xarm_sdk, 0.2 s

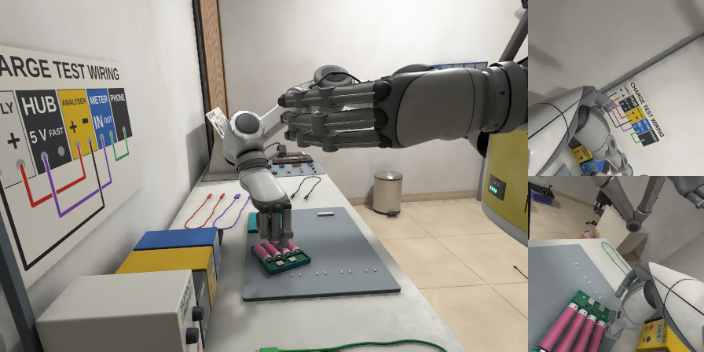R 600 107 68, 2 5 -100, -50 86 4, 15, tips 16 29 122, 17 73 124, 7 47 79, -11 44 70. L 509 267 347, 75 -66 2, -66 -74 16, 104, tips 9 10 133, 25 -112 135, 6 -113 135, -11 -113 131. Base. Camera 536 641 364, 14 -95 -28, -99 -13 -6
right.set_servo_cartesian([599.9, 107.1, 67.8, 177.9, 2.6, -149.7])
right.set_gripper_position(122)
right.move_thumb(16.1, 28.7, 122.3)
right.move_index(17.5, 73.0, 123.9)
right.move_middle(7.0, 46.7, 79.2)
right.move_ring(-10.7, 43.5, 70.5)
left.set_servo_cartesian([509.4, 267.2, 347.0, 82.2, -81.0, 56.2])
left.set_gripper_position(850)
left.move_thumb(8.8, 9.9, 133.1)
left.move_index(24.9, -112.5, 134.8)
left.move_middle(6.5, -112.5, 135.3)
left.move_ring(-11.4, -113.3, 131.3)
base.move(0.0, 0.0, 0.0)

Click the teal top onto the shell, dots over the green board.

right.set_servo_cartesian([625.4, 122.5, 77.6, 177.7, 0.3, -149.8])
right.set_gripper_position(125)
right.move_thumb(16.0, 28.8, 121.9)
right.move_index(17.5, 72.2, 123.9)
right.move_middle(7.0, 47.0, 80.4)
right.move_ring(-10.7, 43.6, 71.0)
left.set_servo_cartesian([510.7, 268.7, 346.1, 82.2, -81.0, 56.2])
base.move(0.0, 0.1, 0.0)
